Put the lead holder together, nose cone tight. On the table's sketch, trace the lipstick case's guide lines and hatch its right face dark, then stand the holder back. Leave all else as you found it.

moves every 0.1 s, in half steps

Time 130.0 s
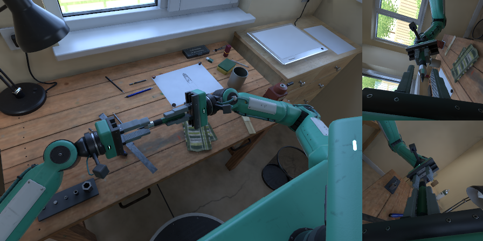C553 R508619338412500452476413544014e645645371 L496620331587500549504600492034e411641222

R536500517
R539500524502500499500
R541500532504500494500
R542500538506500489500
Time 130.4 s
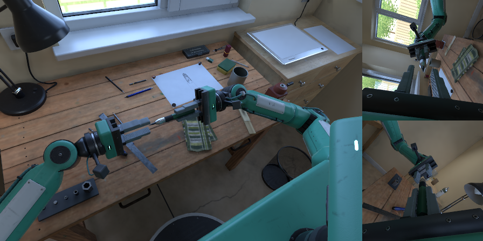C553 R516620343412503452474413543014e653644368 L496620331587500549504600492034e411641222

R536502545510500482500
R530504550512500479500
R525506555515500475500
R526506556516500473500
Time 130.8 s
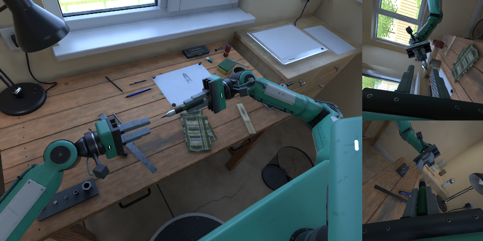C553 R523621353414520453461415536014e659635369 L496620331587500549504600492034e411641222

R527504554516500473500
R527504554514500474500
R525506555515500475500
R520508554515500475500
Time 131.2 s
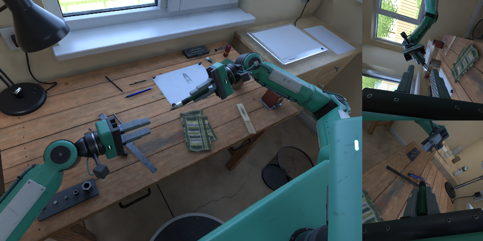C553 R529622365420541456445421527014e660626371 L496620331587500549504600492034e411641222

R518510558515500475500
R516512559516500473500
R517512561516500473500
R518510560515500475500e477470517
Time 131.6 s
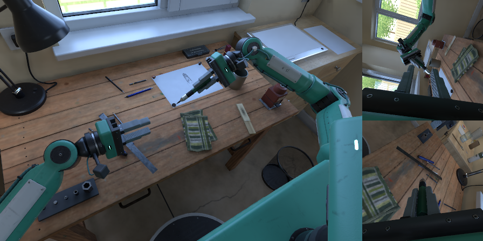C553 R533625378430560461430431519014e656621375 L496620331587500549504600492034e411641222

R518510560515500475500
R518510558517500475500
R518510558516500473500
R520510559514500474500
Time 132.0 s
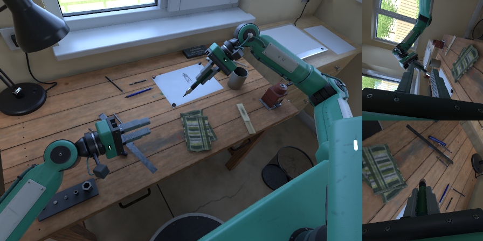C553 R537628392444576468418444512014e651615378 L496620331587500549504600492034e411641222

R521510561515500475500
R523510560517502475500
R521510561517502475500
R516510559515500475500
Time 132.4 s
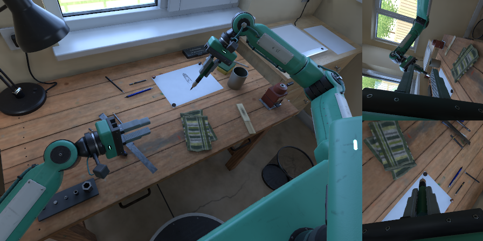C553 R542631405459588478409460507014e645610381 L496620331587500549504600492034e411641222

R508514560513500476500
R501520559513500476500
R495522557514500478500
R493522556515500480500
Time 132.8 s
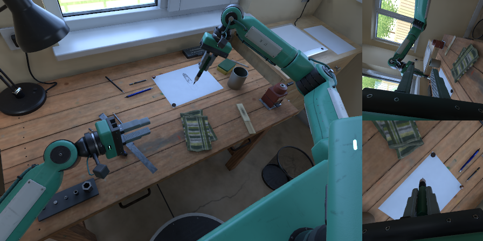C553 R542635418475596486403476504014e635607384 L496620331587500549504600492034e411641222

R493524556513500481500
R494524555512500479500
R493522552511500482500
R494520545512500483500
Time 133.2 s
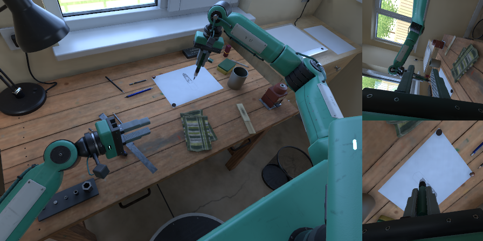C553 R541640430490599494400490502014e624604386 L496620331587500549504600492034e411641222

R495516537509500487500
R494510531508500490500
R496508524507500492500
R497506517504500494500
